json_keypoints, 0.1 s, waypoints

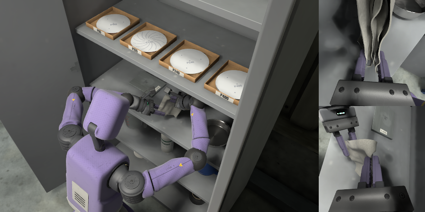R 511 -14 139, 20 79 -58, 79 22 57, 3. L 484 26 53, 57 -68 -45, -77 -64 0, 20. Camera -225 -531 1110, 51 42 -75, 63 -78 0
{"right": {"points": [486.4, -108.5, 208.6, 501.6, -16.7, 132.0, 519.8, -11.6, 145.1]}, "left": {"points": [415.2, 108.3, 106.6, 468.7, 13.3, 52.6, 499.6, 39.3, 52.6]}}

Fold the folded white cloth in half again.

{"right": {"points": [485.8, -108.3, 209.0, 500.3, -16.7, 131.8, 520.1, -11.2, 146.1]}, "left": {"points": [412.1, 105.7, 106.5, 460.3, 6.2, 52.5, 501.8, 41.1, 52.6]}}
